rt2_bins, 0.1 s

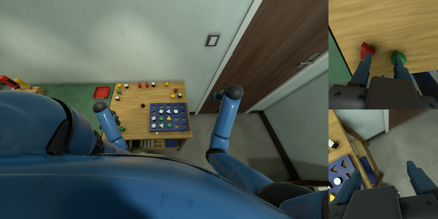R 586 -215 1030, 43 0 -90, 0 -100 0, 94. L 317 460 861, 1 -1 -100, -7 -100 1, 48. Base. Camera 95 17 1636, 48 13 -87, 25 -97 0

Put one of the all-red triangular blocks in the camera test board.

0 128 128 128 128 128 128 0 126 136 122 128 128 130 125 128 128 128
